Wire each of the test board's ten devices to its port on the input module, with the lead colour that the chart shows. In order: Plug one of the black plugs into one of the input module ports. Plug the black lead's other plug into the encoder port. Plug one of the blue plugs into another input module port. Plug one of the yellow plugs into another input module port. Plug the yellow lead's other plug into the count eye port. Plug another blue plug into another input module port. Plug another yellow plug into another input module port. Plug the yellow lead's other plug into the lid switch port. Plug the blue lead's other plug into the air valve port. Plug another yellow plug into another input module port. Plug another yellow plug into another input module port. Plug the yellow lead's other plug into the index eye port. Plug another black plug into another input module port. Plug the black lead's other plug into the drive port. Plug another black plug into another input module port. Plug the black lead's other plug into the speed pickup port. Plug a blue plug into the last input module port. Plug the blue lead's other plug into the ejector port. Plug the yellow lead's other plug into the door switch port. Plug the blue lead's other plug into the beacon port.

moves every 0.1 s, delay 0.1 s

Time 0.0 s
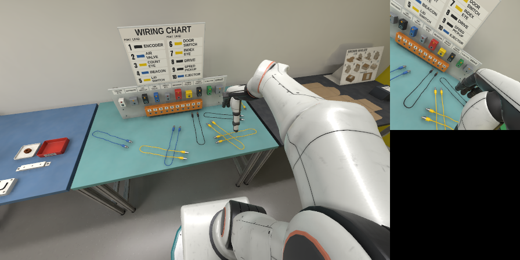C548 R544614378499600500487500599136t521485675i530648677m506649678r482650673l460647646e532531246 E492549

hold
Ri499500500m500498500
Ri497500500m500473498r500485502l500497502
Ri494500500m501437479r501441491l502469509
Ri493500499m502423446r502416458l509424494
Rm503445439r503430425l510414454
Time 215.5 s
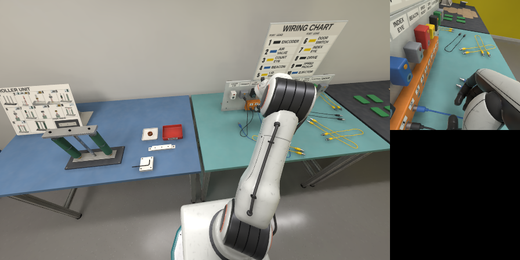C549 R613667433490591540597518484012t524543655i525591657m509561605r486557594l470556584e556556323 E492549

R498502474498517497500
R498503477497517498500
R498504479497517499500
R499504480498518499500
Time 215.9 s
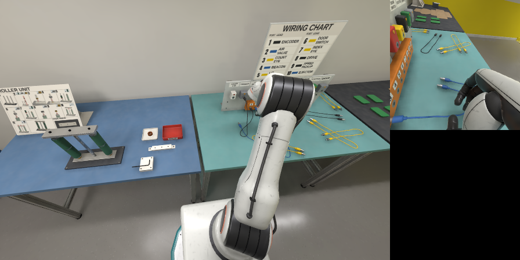C549 R613668421505592538589513457012t524543655i525591657m509561605r486557594l470556584e552553321 E492549

R500503480498518499500
R499503479498517500500
R499503478498517500500
R499504478497518499500
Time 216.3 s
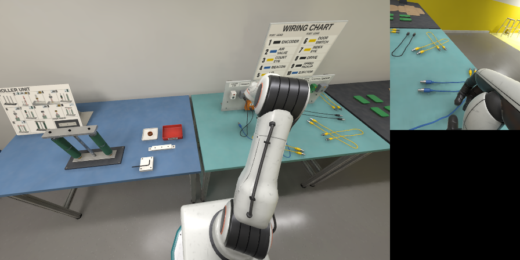C549 R614669411516593534575511435012t524543655i525591657m509561605r486557594l470556584e551555322 E492549

R499505479497517499500
R499505479498517499500
R499504479498518500500
R499503480498518500500
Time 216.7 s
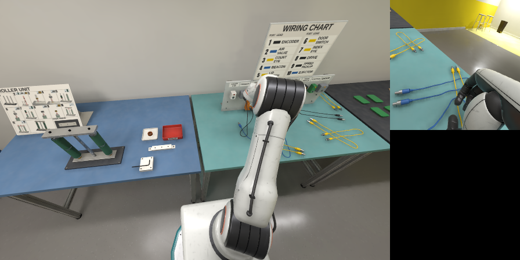C549 R614671403524593527558508419012t524543655i525591657m509561605r486557594l470556584e551556324 E492549

R499503481498517499500
R499504480498517499500
R499505480498517500500
R499504480498518500500
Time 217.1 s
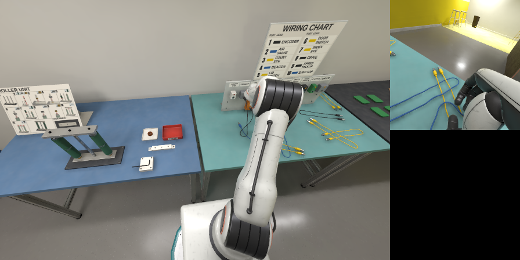C549 R614673393532593516532506405012t524543655i525591657m509561605r486557594l470556584e553560327 E492549

R499503481498517499500
R498504482499517499500
R498504483499517500500
R499505482498517500500
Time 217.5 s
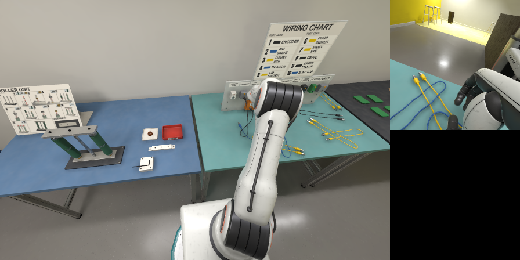C549 R614675385536593506506504400012t524543655i525591657m509561605r486557594l470556584e556563329 E492549

R500504481498517499500
R501504480498517499500
R502504479499517500500
R502503480499517500500
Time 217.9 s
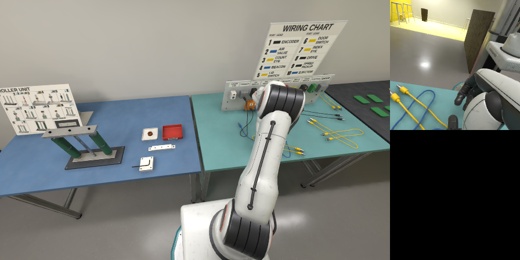C549 R614677375537593494480502402012t524543655i525591657m509561605r486557594l470556584e560566330 E492549

R501503481498516500500
R500502485498512500500
R500501490499508499500
R499500494
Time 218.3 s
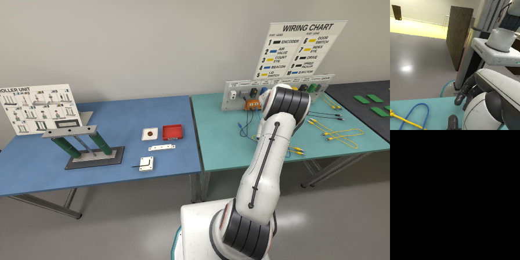C549 R614678369535592485462500408012t524543655i525591657m509561605r486557594l470556584e564567330 E492549

R499499497500501500500
hold
hold
B500499500
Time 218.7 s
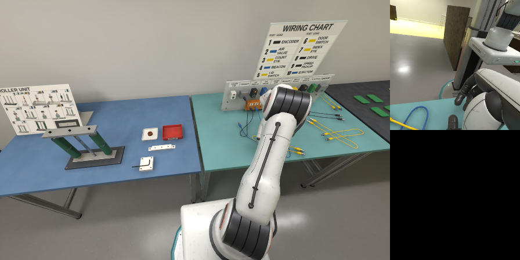C549 R614678368535592485461500408012t524543655i525591657m509561605r486557594l470556584e564567330 E492549

B500491500
B501477499
B501462499
B501451499
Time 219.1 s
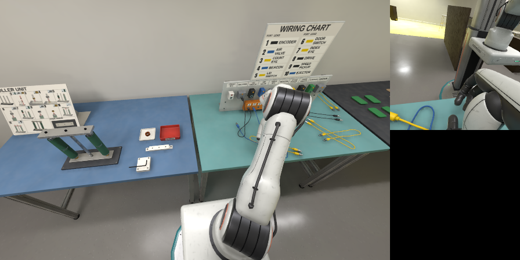C548 R623676369536592485460500408012t524543655i525591657m509561605r486557594l470556584e572565331 E492549

B502445499
B502443499
B502447499
B501456499
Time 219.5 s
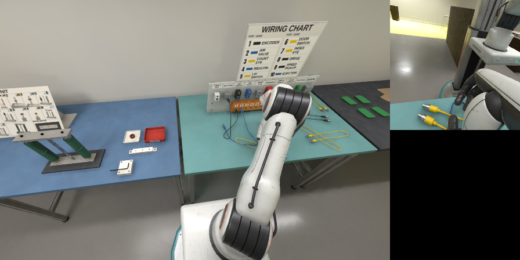C549 R618679368535592484460500408012t524543655i525591657m509561605r486557594l470556584e564568330 E492549

R498499499 B501468500
B501482500
hold
hold
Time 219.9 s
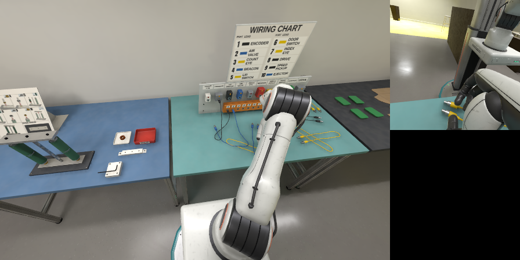C549 R614678367535592484459500409012t524543655i525591657m509561605r486557594l470556584e563567330 E492549

hold
hold
hold
hold
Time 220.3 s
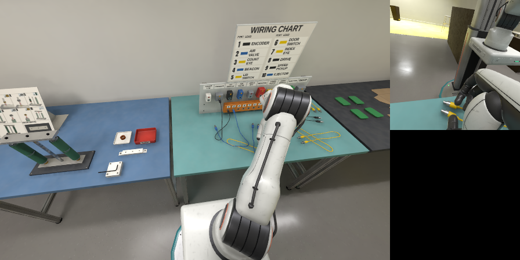C548 R617673369535592484459500409012t524543655i525591657m509561605r486557594l470556584e566563332 E492549

hold
R499500499
R499502499
R499503499500501500500
R499504499
R499505498
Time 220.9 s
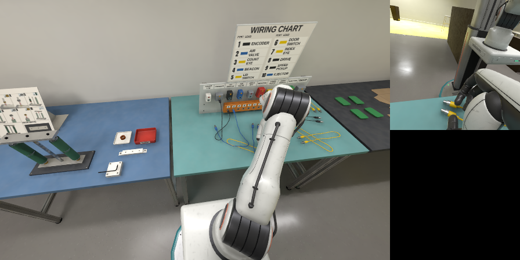C548 R617674369535592484459500409012t524543655i525591657m509561605r486557594l470556584e566563332 E492549

R499505498501501500500
R500504498
R500504498
R500505498
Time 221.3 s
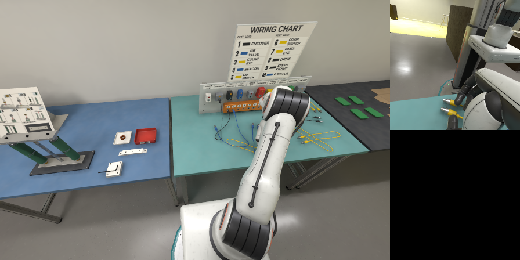C548 R617677369535592484457500409012t524543655i525591657m509561605r486557594l470556584e567564333 E492549

R500505499
R500504500
R500504501500501500500
R500504502
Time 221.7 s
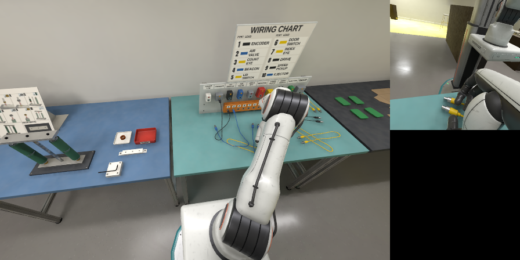C548 R617680369535592484457500410012t524543655i525591657m509561605r486557594l470556584e567566334 E492549

R501503503
R501502504501499500500
R502502503501497500500
R502501503500496500500
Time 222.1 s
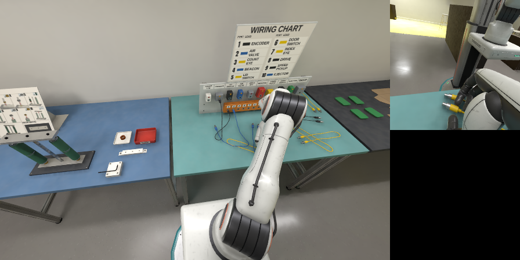C548 R617681371535592484458500409012t524543655i525591657m509561605r486557594l470556584e568568335 E492549

R502501503500495500500
R502501503500495500500
R502501503501495500500
R502501503501495500500
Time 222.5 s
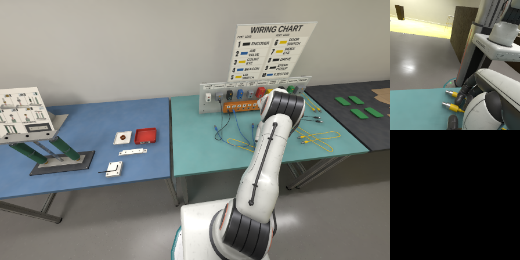C548 R618682372535592486463500407012t524543655i525591657m509561605r486557594l470556584e567568335 E492549

R502501503
R502500503
R503499504500499500500
R502499504
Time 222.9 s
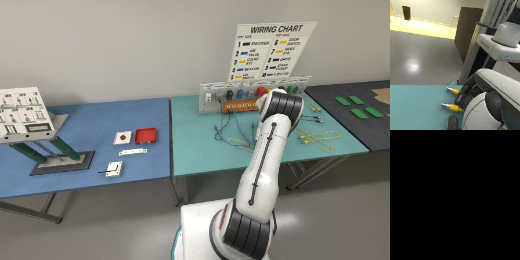C548 R620682375536593488467500405012t524543655i525591657m509561605r486557594l470556584e567570336 E492549

R501499503
R501500501
hold
hold
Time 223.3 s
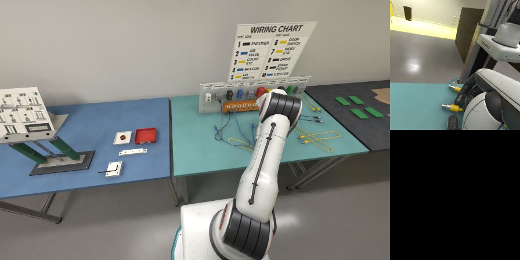C548 R620683376536593488468500405012t524543655i525591657m509561605r486557594l470556584e567571337 E492549

hold
hold
hold
hold
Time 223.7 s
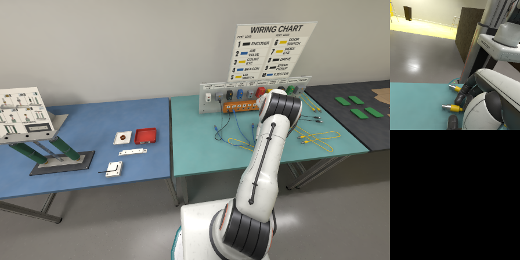C548 R620683376536593488468500405012t524543655i525591657m509561605r486557594l470556584e567571337 E492549

hold
hold
hold
hold
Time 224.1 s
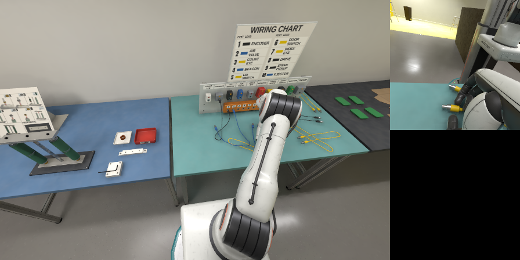C548 R620683376536593488468500405012t524543655i525591657m509561605r486557594l470556584e567571337 E492549

hold
hold
hold
hold
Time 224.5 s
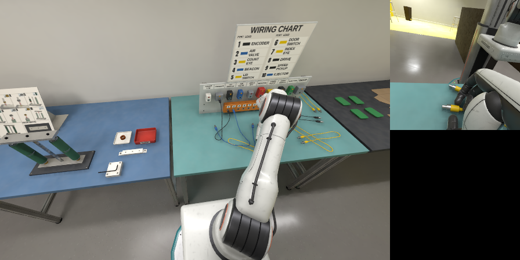C548 R620683376536593488468500405012t524543655i525591657m509561605r486557594l470556584e567571337 E492549

hold
hold
hold
hold
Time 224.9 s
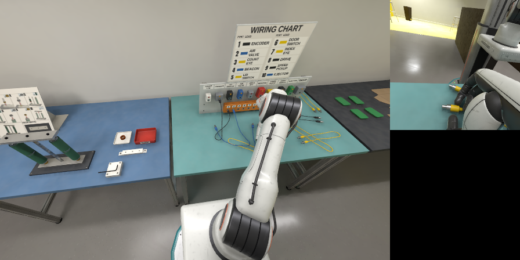C548 R620683376536593488468500405012t524543655i525591657m509561605r486557594l470556584e567571337 E492549

hold
hold
hold
hold
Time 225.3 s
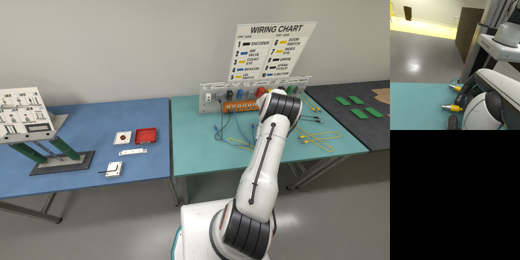C548 R620683376536593488468500405012t524543655i525591657m509561605r486557594l470556584e567571337 E492549

hold
hold
hold
hold
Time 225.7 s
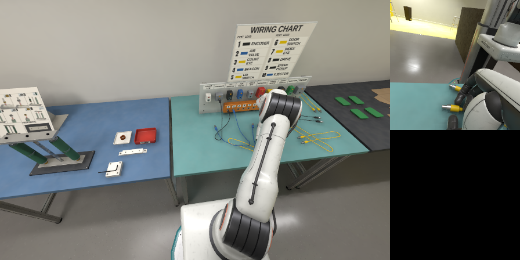C548 R620683376536593488468500405012t524543655i525591657m509561605r486557594l470556584e567571337 E492549

hold
hold
hold
hold
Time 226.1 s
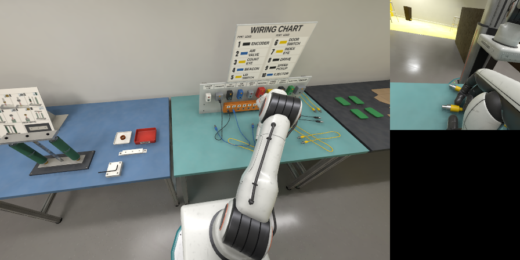C548 R620683376536593488468500405012t524543655i525591657m509561605r486557594l470556584e567571337 E492549

hold
hold
hold
hold
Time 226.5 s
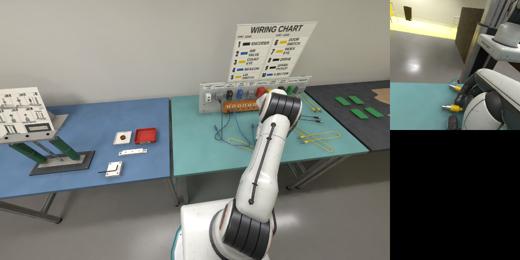C548 R620683376536593488468500405012t524543655i525591657m509561605r486557594l470556584e567571337 E492549

hold
hold
hold
hold
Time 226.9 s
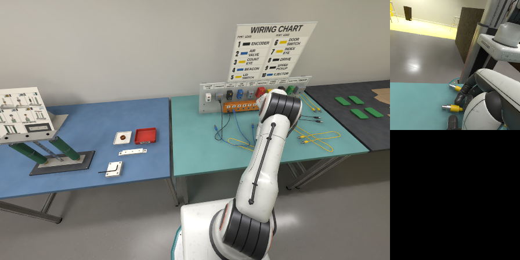C548 R620683376536593488468500405012t524543655i525591657m509561605r486557594l470556584e567571337 E492549

hold
hold
hold
hold
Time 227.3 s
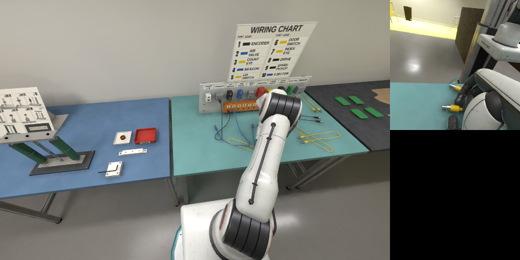C548 R620683376536593488468500405012t524543655i525591657m509561605r486557594l470556584e567571337 E492549

hold
hold
hold
hold
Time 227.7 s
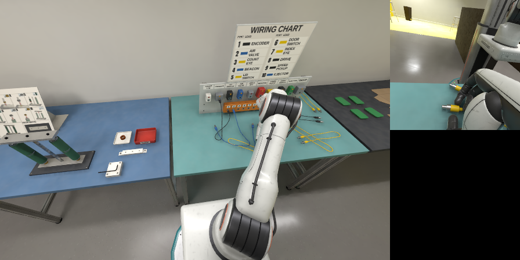C548 R620683376536593488468500405012t524543655i525591657m509561605r486557594l470556584e567571337 E492549

hold
hold
hold
hold
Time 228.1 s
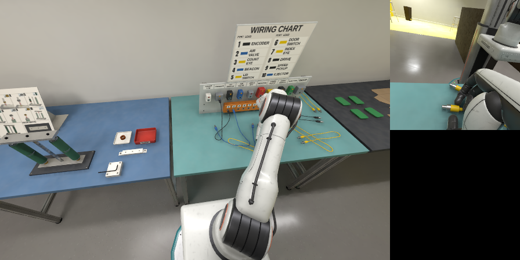C548 R620683376536593488468500405012t524543655i525591657m509561605r486557594l470556584e567571337 E492549

hold
hold
hold
hold
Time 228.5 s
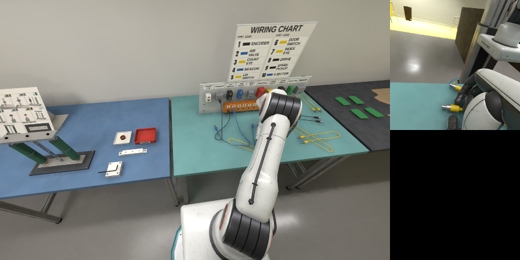C548 R620683376536593488468500405012t524543655i525591657m509561605r486557594l470556584e567571337 E492549

hold
hold
hold
R499499499501499499500
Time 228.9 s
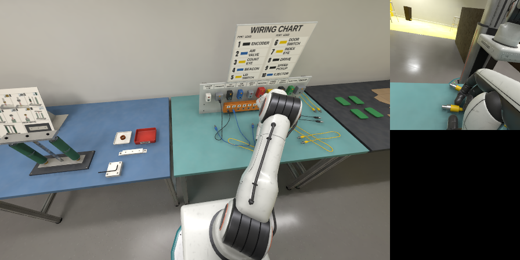C548 R620683376536593488468500405012t524543655i525591657m509561605r486557594l470556584e567571337 E492549

R499499498501496499500
R499499498500492500500
R499499497500488500500
R498500496500486500500
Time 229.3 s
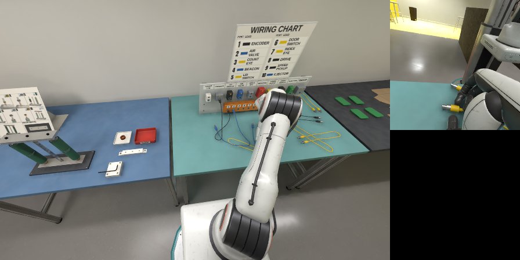C548 R621683376537592492476501403012t524543655i525591657m509561605r486557594l470556584e565567335 E492549

R497500497501487500500
R498500498501491500500
R499500498500495500500
R500501499
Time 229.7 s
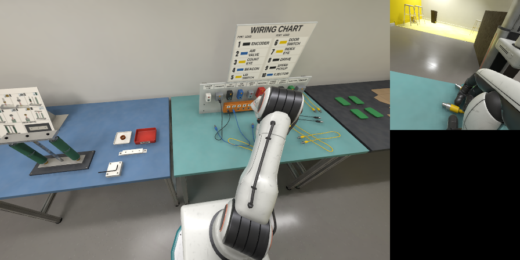C548 R620683376538592499492502400012t524543655i525591657m509561605r486557594l470556584e562563333 E492549

R500502499
R500499499t500499500
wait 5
Rt500504500i500496500
Rt500505500i501495500
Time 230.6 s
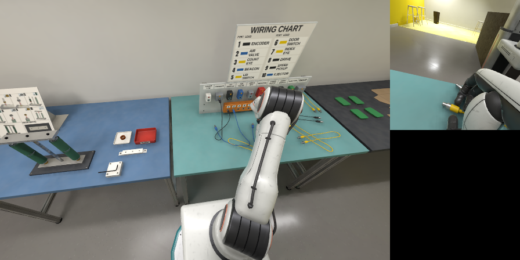C548 R620683376538593499494501400012t524543655i525591656m509561605r486557594l470556584e562563333 E492549

R499500499i501495500
Rt500503500i501495500
Rt500502500i500495500
Rt500502500i500495500
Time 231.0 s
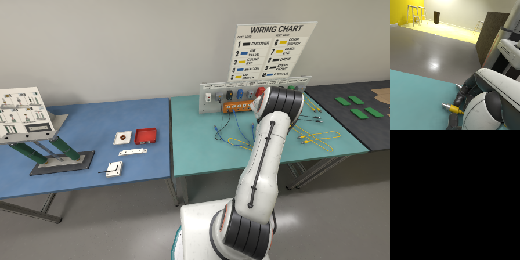C548 R620683376538593499494501400004t525548655i526584657m509561605r486557594l470556584e562563333 E492549

R500500499t500503500i500495500
Rt500499500i500499500
Rt500501499i500498499m500500499r500501499l500500499
Rt500503498i501496497m500500496r500500496l500500496
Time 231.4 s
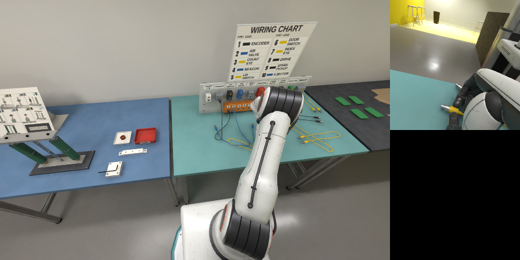C548 R620683376538593499494501400002t525549655i526581657m509561605r486557594l470556584e562563334 E492549

Rt500505498i501495497m500500495r500500496l501501496
Rm500500495r500500496l501501496
Ri500496499m500500495r500500496l501501496
R500500498t500502500i500498500m500500496r500500496
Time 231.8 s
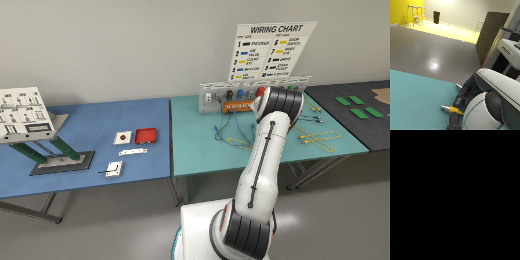C548 R620684376538593499494501400000t525550654i526580656m509562599r486557589l470557580e562563334 E492549

Rm500500496r500501496l500501497
Rm500501497
Rt500503499i500497499m500501497r499501497l500501498
Rt501504499i501496498m500501497r499501497l500501498
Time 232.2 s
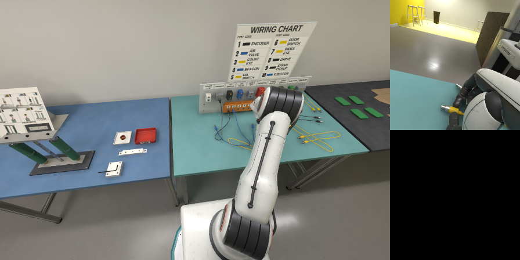C548 R620684376538593499494501400001t525549654i526581656m509562594r486558585l470558576e562563333 E492549

Rm500501497l500501498
Rt501505499i501495498m500501497r500502497l500501498
hold
Rt500505498r500502498
